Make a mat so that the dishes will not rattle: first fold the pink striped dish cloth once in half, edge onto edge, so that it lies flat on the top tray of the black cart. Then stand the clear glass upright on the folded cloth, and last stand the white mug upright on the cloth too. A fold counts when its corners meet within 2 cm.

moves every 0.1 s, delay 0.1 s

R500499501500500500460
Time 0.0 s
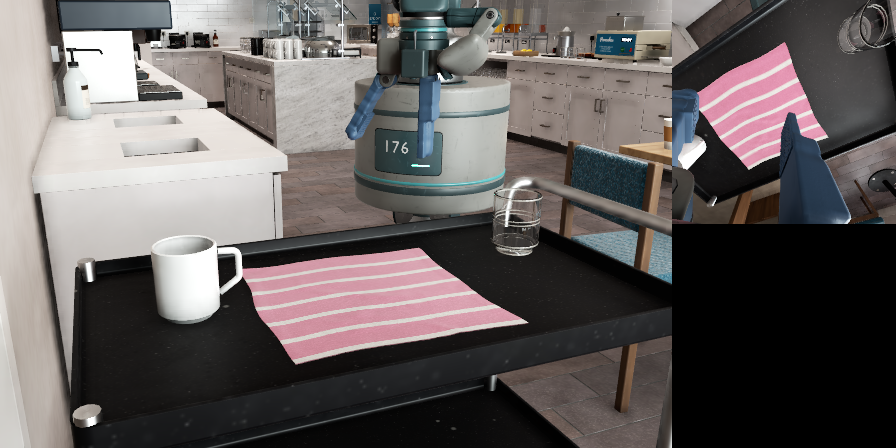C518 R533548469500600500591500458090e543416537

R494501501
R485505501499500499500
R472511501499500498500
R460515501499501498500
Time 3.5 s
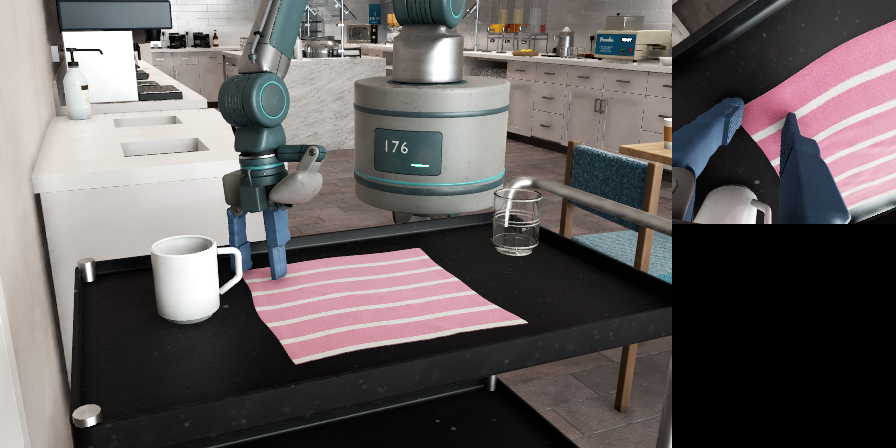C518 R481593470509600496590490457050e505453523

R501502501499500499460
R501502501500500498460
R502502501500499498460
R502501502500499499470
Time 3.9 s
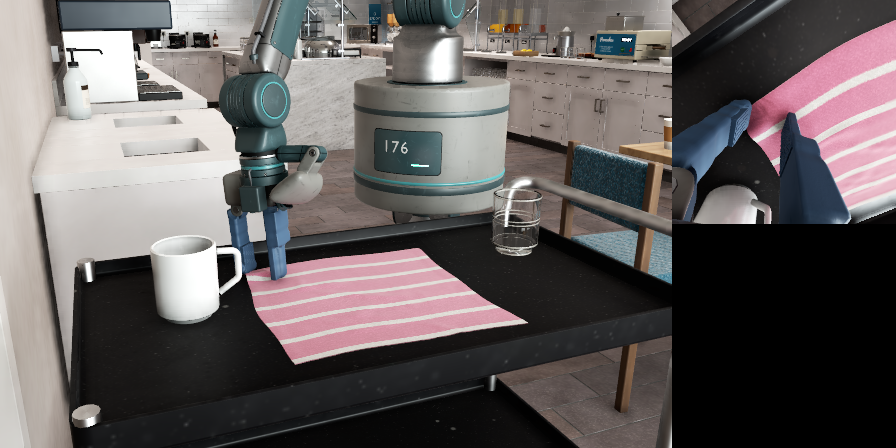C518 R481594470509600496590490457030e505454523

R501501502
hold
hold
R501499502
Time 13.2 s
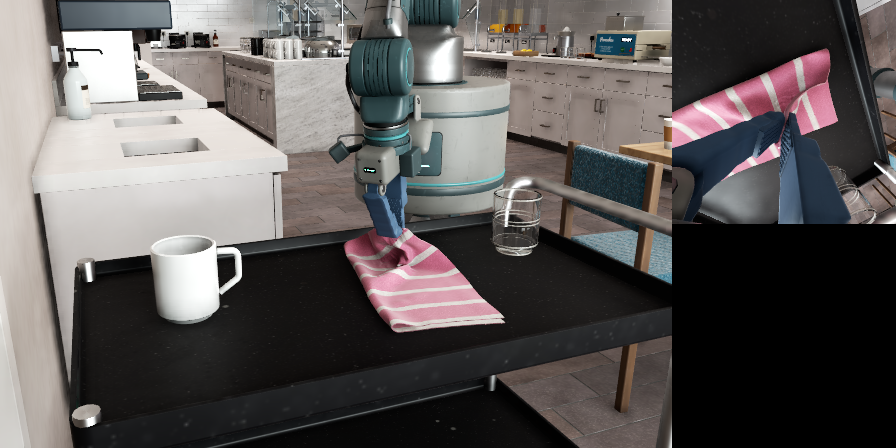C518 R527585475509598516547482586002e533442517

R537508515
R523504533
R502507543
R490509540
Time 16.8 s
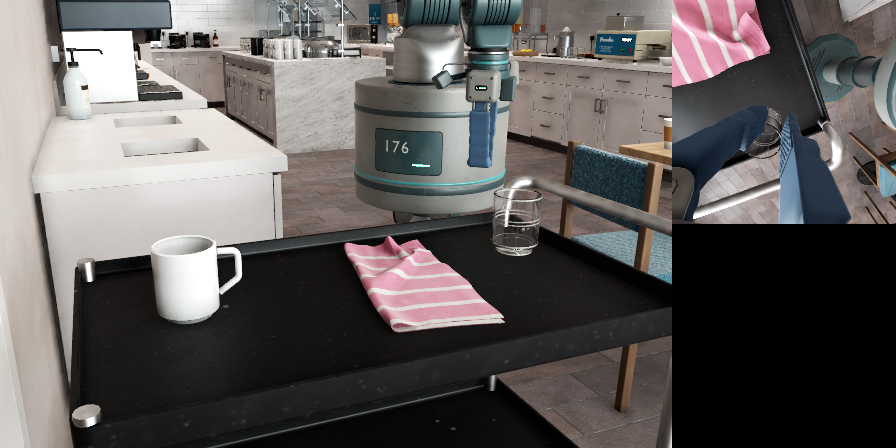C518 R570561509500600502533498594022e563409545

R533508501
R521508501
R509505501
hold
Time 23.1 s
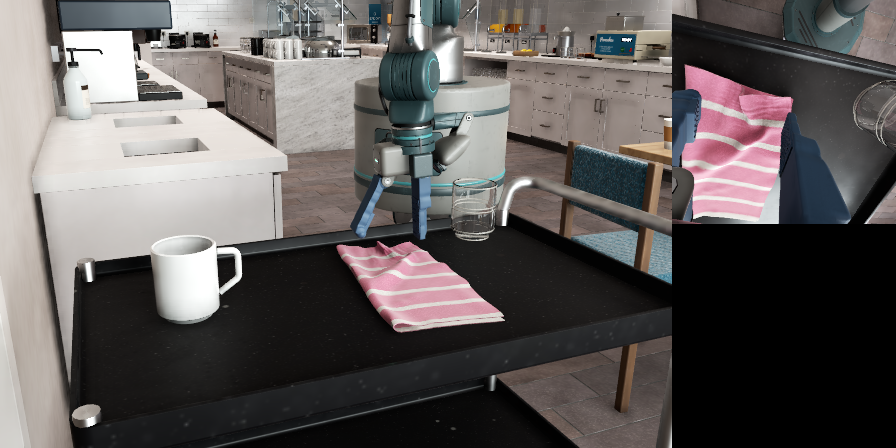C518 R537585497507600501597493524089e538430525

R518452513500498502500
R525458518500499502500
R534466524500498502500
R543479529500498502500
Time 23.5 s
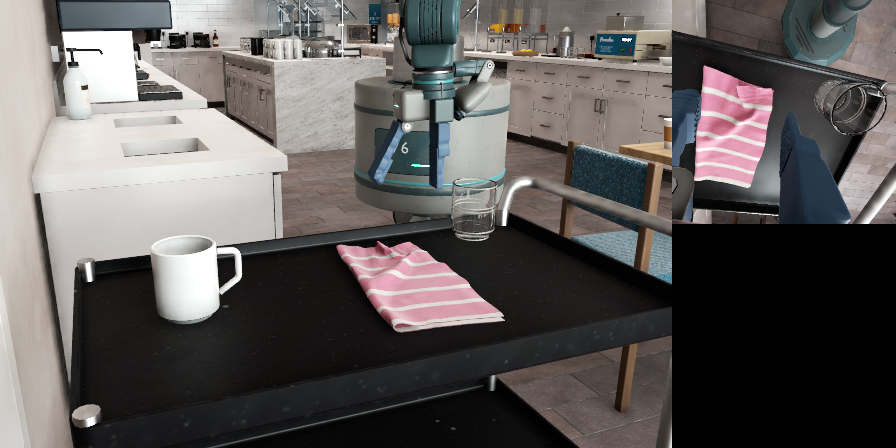C518 R546564504503600501596497527089e550410543

R549491533500498501500
R547500532500498501500
R541505528
R530508521
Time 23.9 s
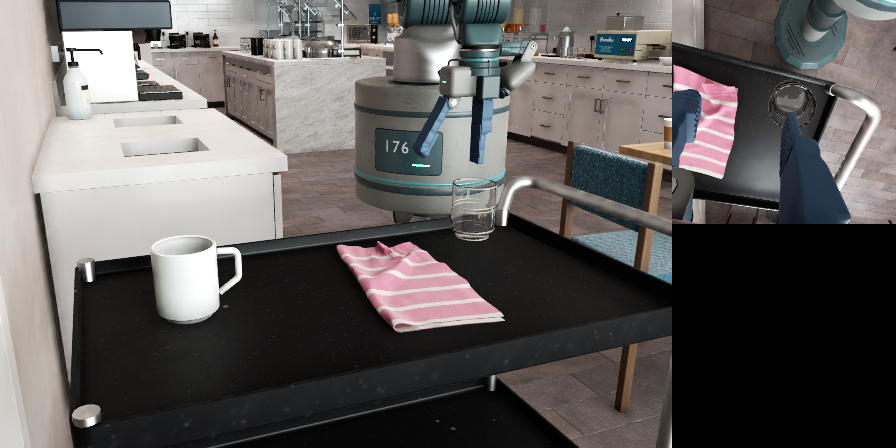C518 R566561517500600500596500529089e563406548

R519508514
R509505507500500499500
hold
hold
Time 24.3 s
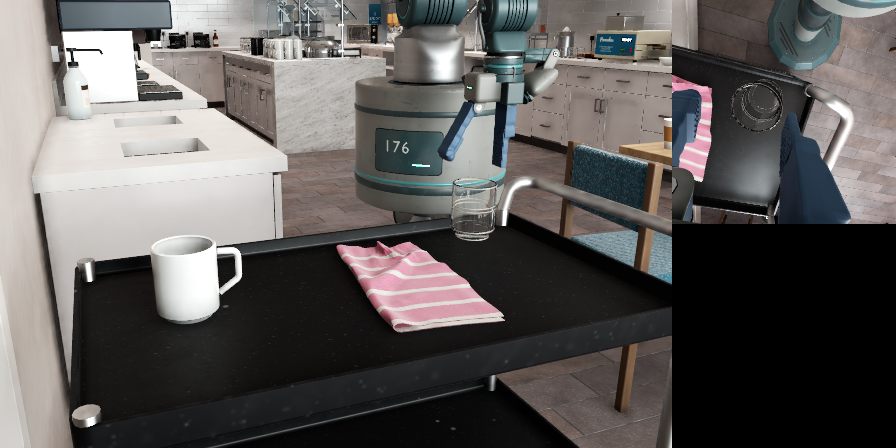C518 R574564521500600500596500529089e567408547

hold
R500499501500500500460
R500499501500500500460
R499499501500500500460
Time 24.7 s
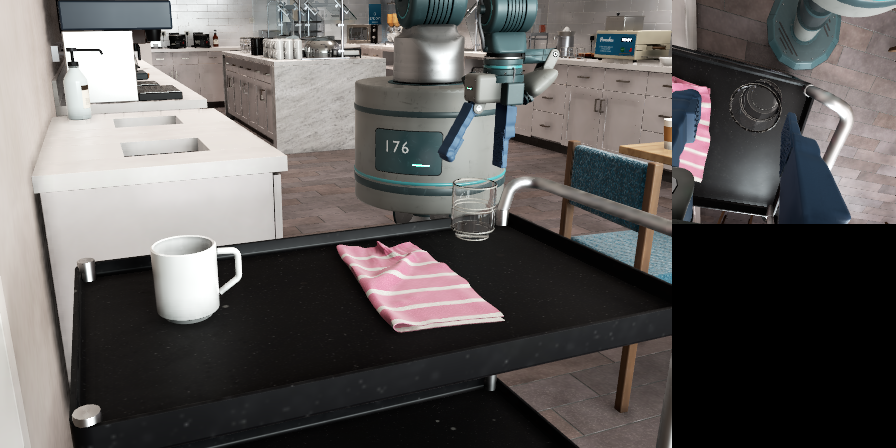C518 R574564521500600500596500529089e567408547

R499499502500500500460
R499499502499500500481
hold
R500499501500500500500
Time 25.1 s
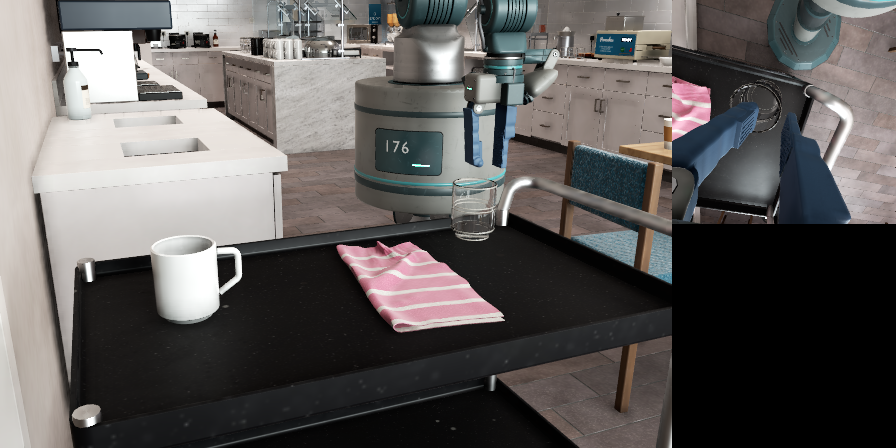C518 R573564522500600500596500530033e567408547

hold
R500504501
R501512503
R502520503
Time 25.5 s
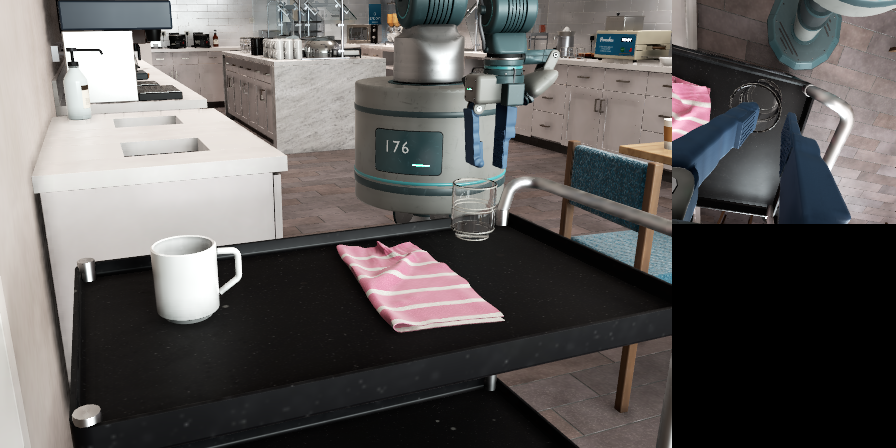C518 R574565522500600500596500530033e568410545

R501525502
R500525501
R499522501
R499515502
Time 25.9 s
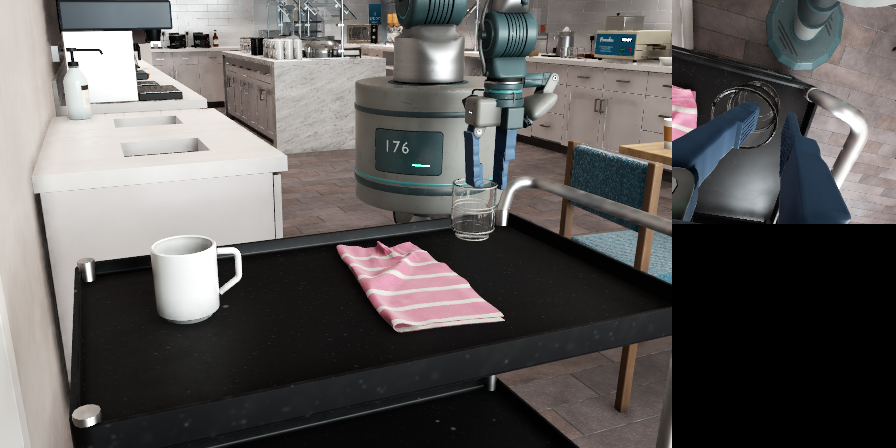C518 R574575522500600501596500530033e570416537

R499507502
hold
hold
hold
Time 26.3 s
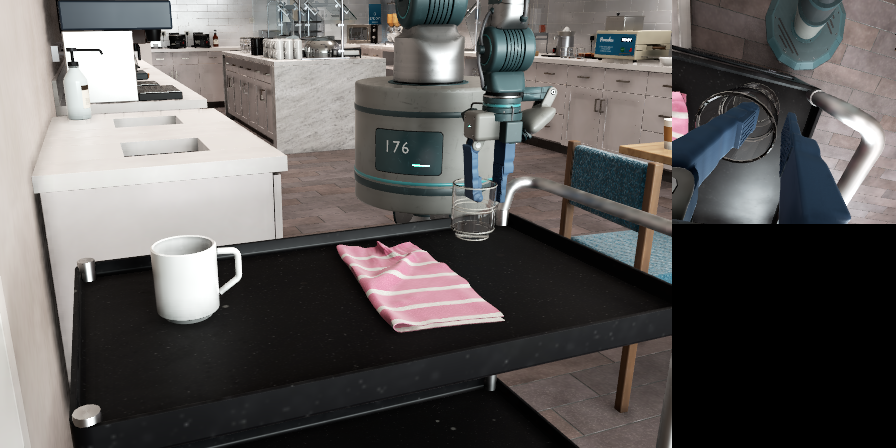C518 R574579522500600500596500530033e571420533

R500499501500500500468
hold
hold
hold
hold
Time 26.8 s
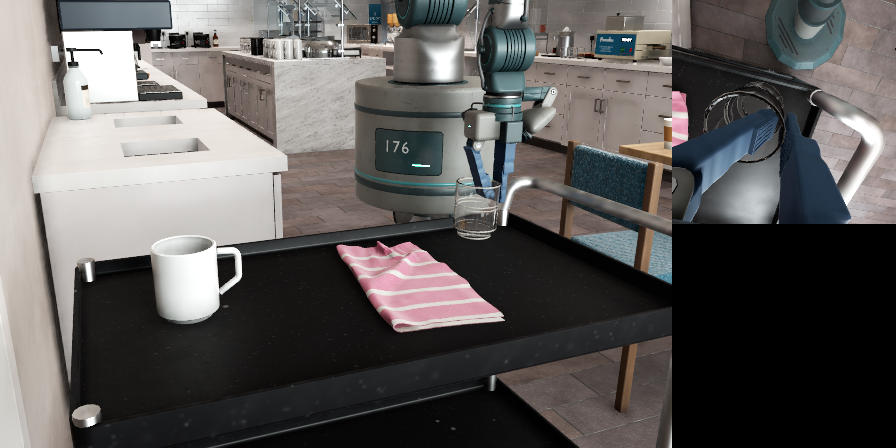C518 R574579522500600500596500530008e571420533

R499498501
hold
hold
R499492501
R498482499
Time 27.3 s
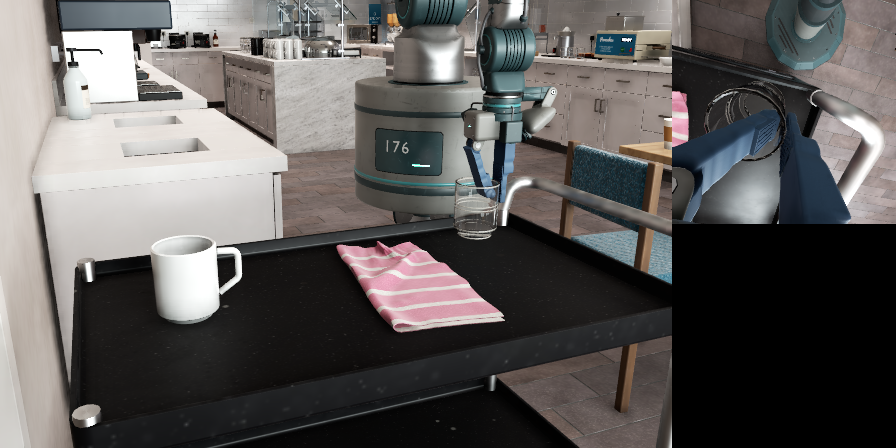C518 R574578522500600500596500530008e571419534

R494472496
R489467491
R481472482
R472484471
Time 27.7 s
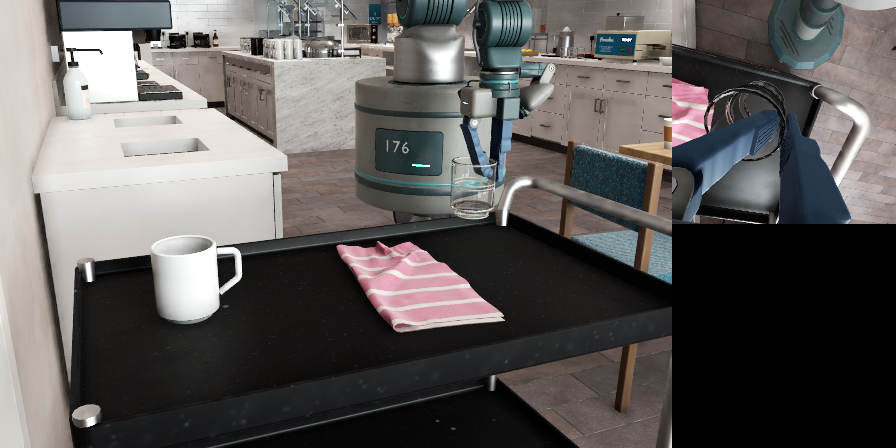C518 R570567517500600500596500530007e565411543

R465494463
R462498461
R461498461
R461498462
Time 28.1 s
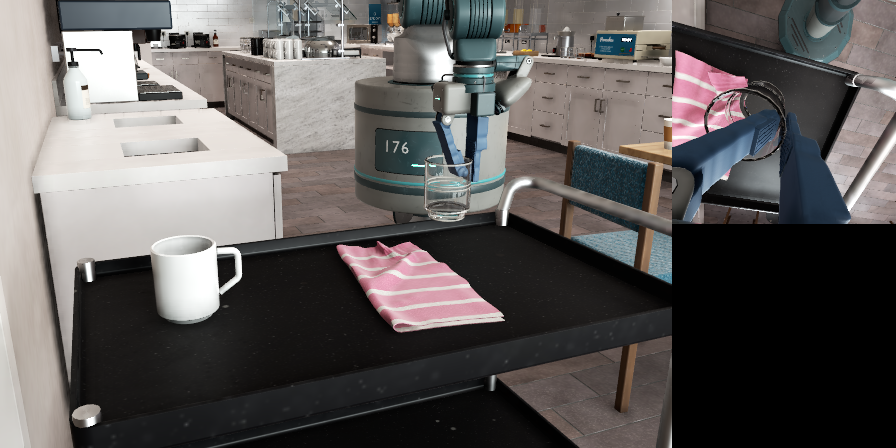C518 R554565500501600501596499530007e553413538

R462499462
R463500462
R469505468
R479515479
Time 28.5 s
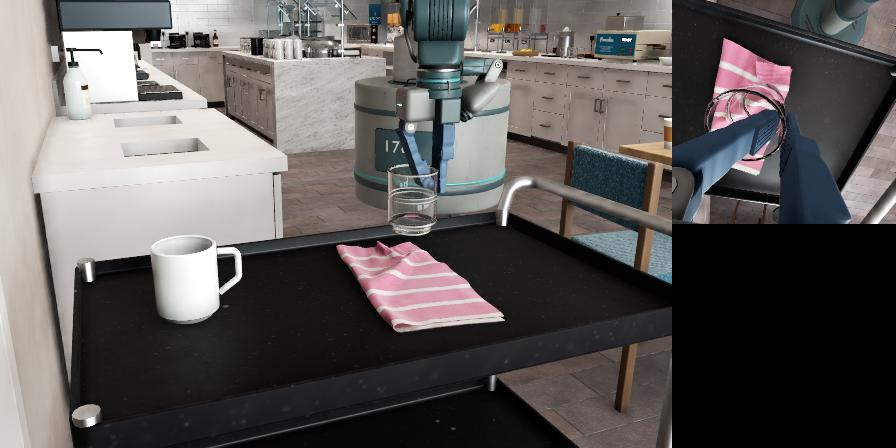C518 R540566486501600501596499529007e546418534

R489522489
R496524496
R499520500
R500515502
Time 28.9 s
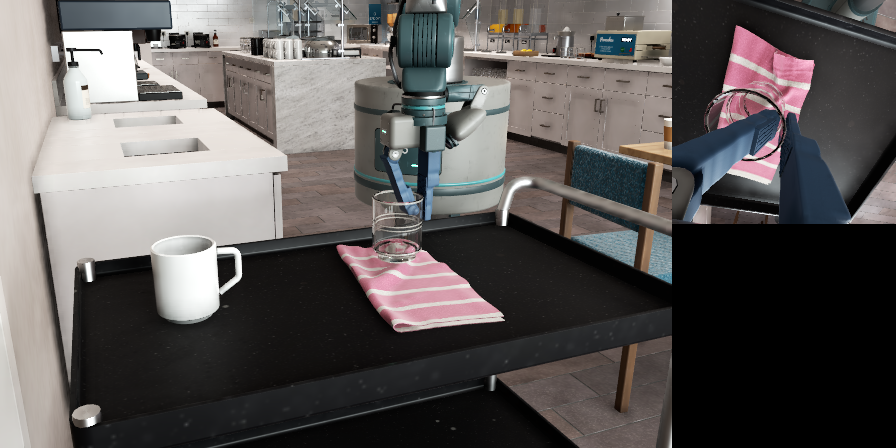C518 R536576481500600501596499530007e542426527

R500508501
R500502501
hold
hold
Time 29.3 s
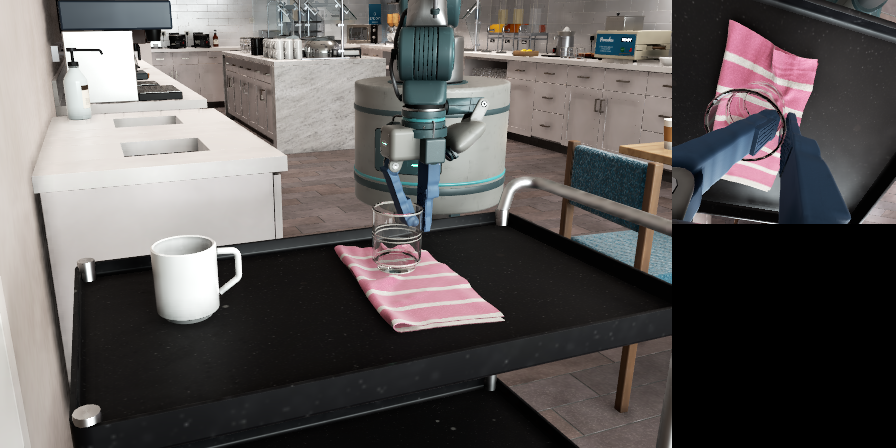C518 R535579481500600500596500529007e542429524

R500500501500500499525
hold
hold
hold
hold
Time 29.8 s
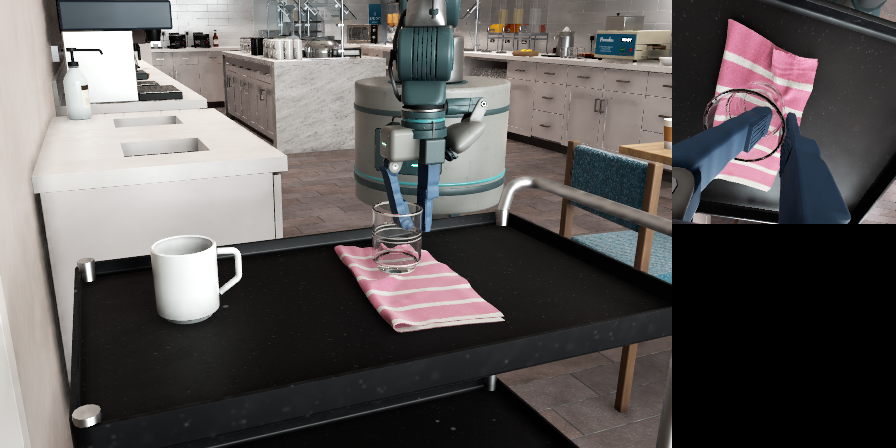C518 R536579481500600500596499529029e542430524

hold
R500494502
R502484502
R501473502
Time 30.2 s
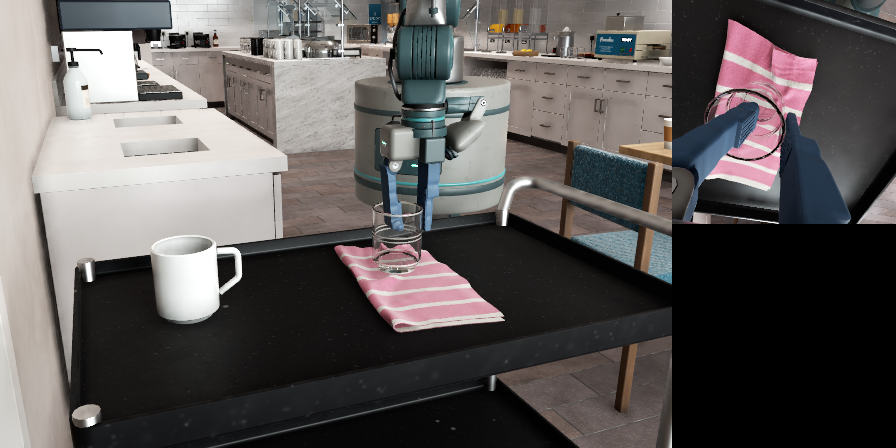C518 R536578481501600500596499529033e542429524

R498463501
R485466496500494500500
R466477488500484500500
R449489481500477500500
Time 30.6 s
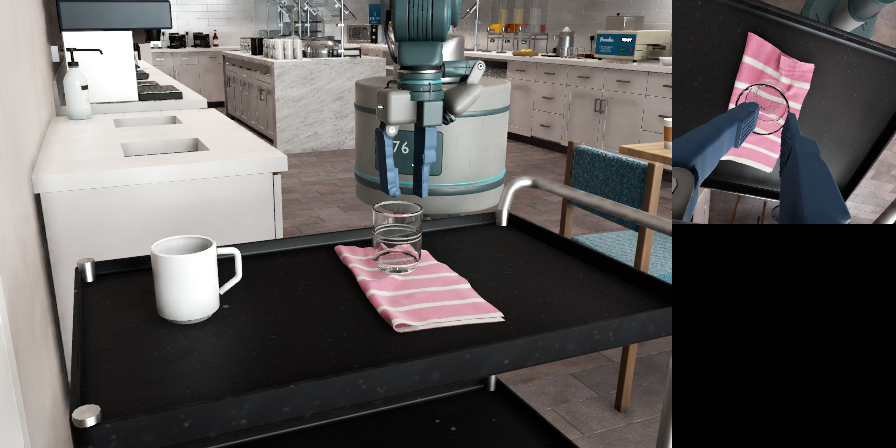C518 R529564479500600500592500540033e539421532

R441495479500474500500
R438496478500473500500
R438495478500472501500
R438495478500472501500
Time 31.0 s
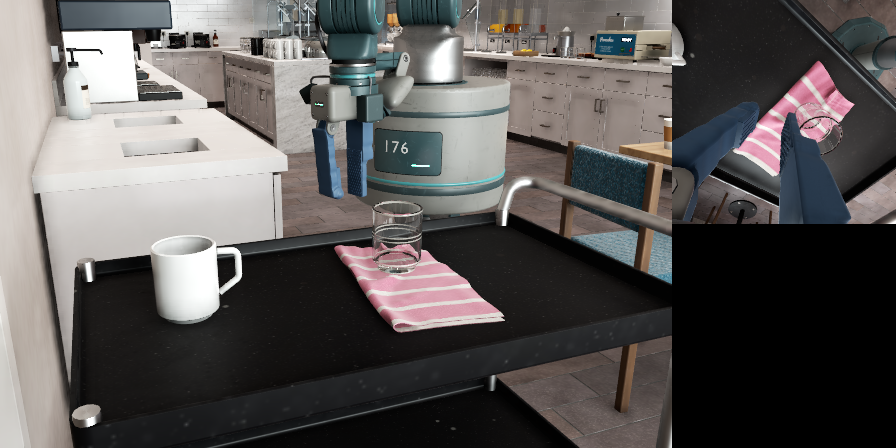C518 R507562470501600501573499568033e529425531

R439496478499473501500
R439497478499473501500
R439496478499472501500
R442498479500475501500
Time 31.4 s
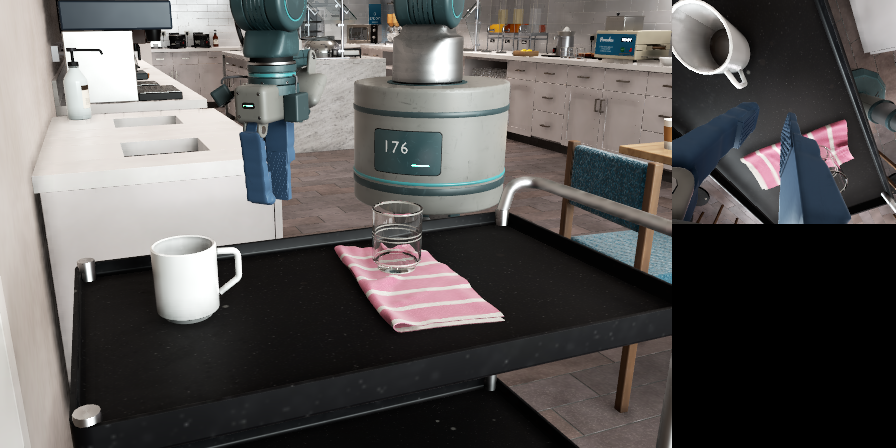C518 R477561459501600501534499594033e512439527

R448502481500481501500
R459505485499488501500
R472507490499494501500
R485506495
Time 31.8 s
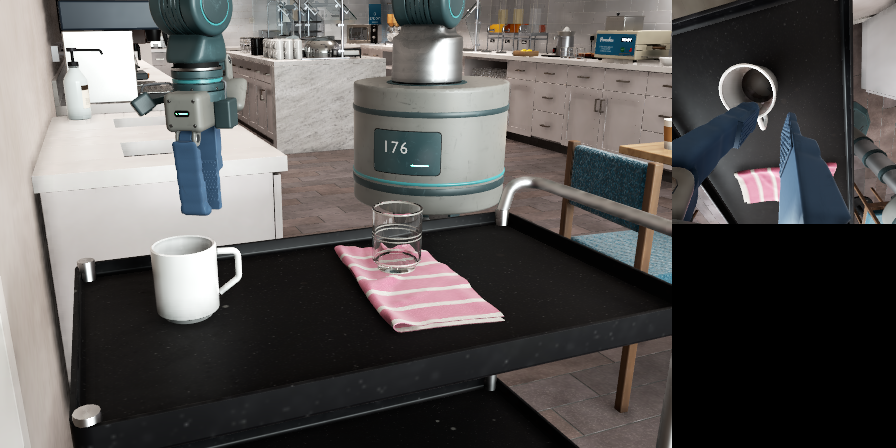C518 R458563453501600501515499599033e503454524

R496503498
hold
hold
hold
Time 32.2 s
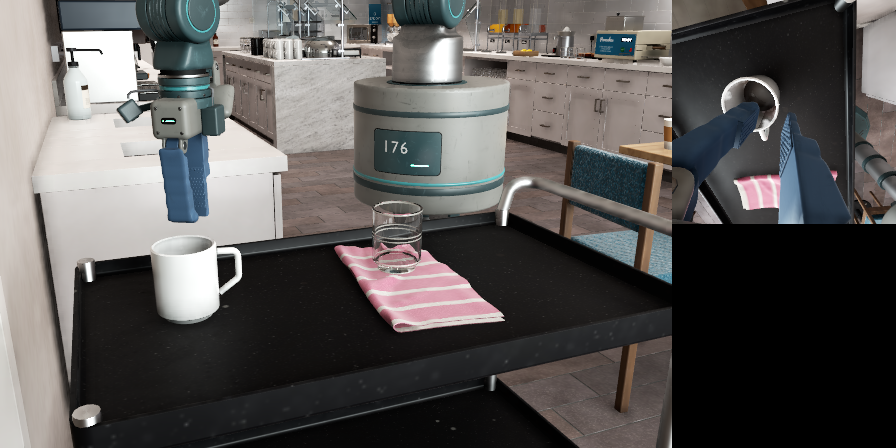C518 R457564452500600501515499599033e502456524

hold
hold
R502499500
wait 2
R501498501
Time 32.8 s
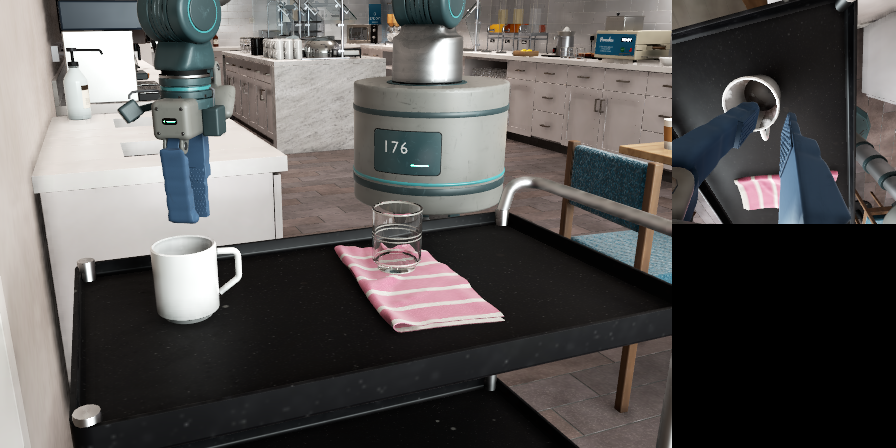C518 R457564452500600500515500599033e502456524

hold
R501500501
R500507500
R499516499
R500523499
R501526500
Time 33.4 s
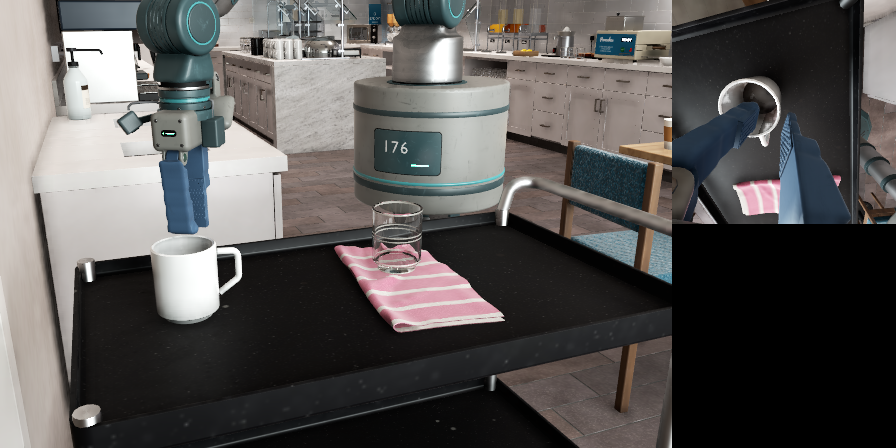C518 R456569451500600501515499599033e502459523

R501524501
R501520501
R501511501
hold
